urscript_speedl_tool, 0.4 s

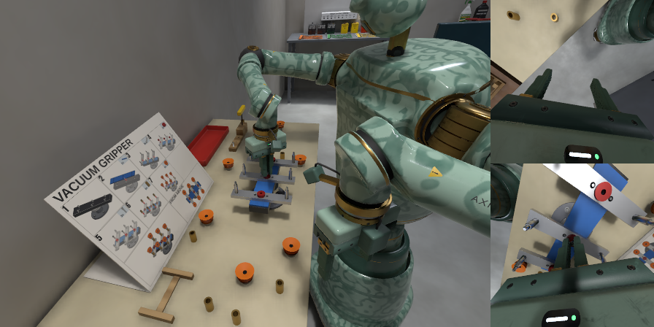R 33 461 644, 0 100 0, -88 0 -47, 8. L 140 384 267, 0 100 1, 93 0 38, 74. Base. Camera 566, -4 55 83, 100 7 0

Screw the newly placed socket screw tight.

speedl(in_tool([0.000, 0.000, 0.000, 0.00, -0.01, 2.02]), a=5) # right
rq_move(254) # right
speedl(in_tool([0.000, 0.000, 0.000, 0.00, 0.00, 0.00]), a=5) # left
rq_move(83) # left
set_base([0.000, 0.000, 0.000])
